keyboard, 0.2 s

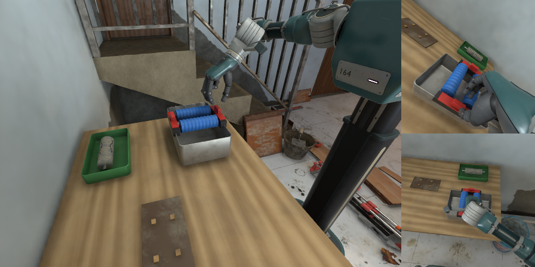R 56 274 597, 0 100 -5, -95 -2 -32, 28, tips 15 25 125, 23 68 126, 6 68 126, -10 40 66, -21 39 60. Camera 432, -1 57 82, 100 1 0

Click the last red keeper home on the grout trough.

> a17 r25 w21 z8 thumb 0 -4 -1 index 0 3 0 middle 0 4 -1
